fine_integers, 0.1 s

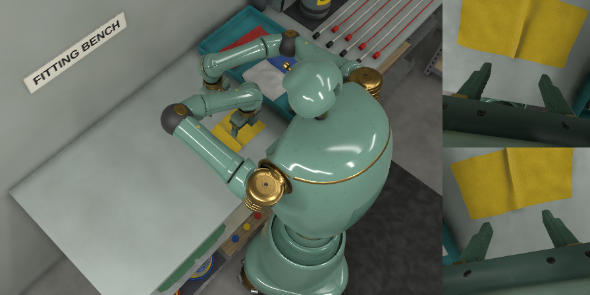R 521 -7 902, -16 1 -99, 1 100 0, 77. L 394 -3 904, 9 1 -100, -1 -100 -1, 74. Base. Camera -161 704 2330, 34 -36 -87, -72 -69 1
52117,-657,90232,-182,-29837,-67,7691,39361,-346,90363,-31318,153,-1349,7408,0,0,0

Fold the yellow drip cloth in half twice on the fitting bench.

52079,-712,90210,-197,-29835,-72,7395,39361,-263,90307,-31332,167,-1363,7408,-2,14,0
